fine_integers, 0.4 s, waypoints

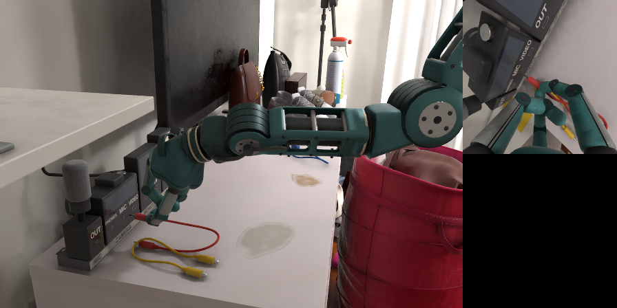R 626 -220 59, 40 -26 -88, -74 48 -48, 14, tips 0 29 104, 7 4 148, -7 4 148. Base. Camera 688 456 405, -28 -90 -33, -96 30 0
62580,-21986,5865,-13513,24956,-6364,1403,0,2922,10427,711,410,14842,-739,426,14815,0,0,0

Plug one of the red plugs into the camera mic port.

63062,-22682,5623,-13931,25755,-4842,0,0,2928,10419,-81,-56,14345,285,-158,14099,1,0,2
